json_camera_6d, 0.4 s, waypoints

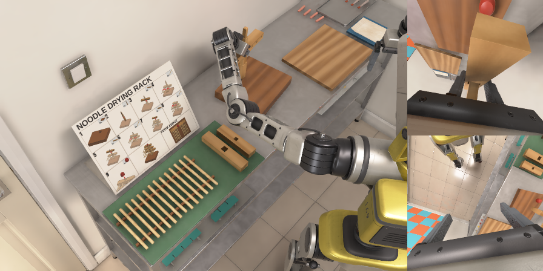R 544 -193 1143, 0 59 81, -99 -14 10, 110. L 149 -336 1545, 40 -1 92, -81 -48 34, 40. Base. Camera 1253, 0 -59 -81
{"right": {"position": [0.544, -0.193, 1.143], "rotation": [-0.169, 0.796, -0.581, -0.986, -0.139, 0.097], "gripper": 0.110}, "left": {"position": [0.149, -0.336, 1.545], "rotation": [-0.435, 0.879, 0.197, -0.808, -0.477, 0.345], "gripper": 0.040}, "base": [0.000, 0.000, 0.000]}

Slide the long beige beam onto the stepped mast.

{"right": {"position": [0.544, -0.193, 1.143], "rotation": [-0.169, 0.797, -0.580, -0.986, -0.139, 0.097], "gripper": 0.110}, "left": {"position": [0.148, -0.315, 1.574], "rotation": [-0.435, 0.879, 0.198, -0.808, -0.478, 0.345], "gripper": 0.029}, "base": [0.000, 0.000, 0.000]}
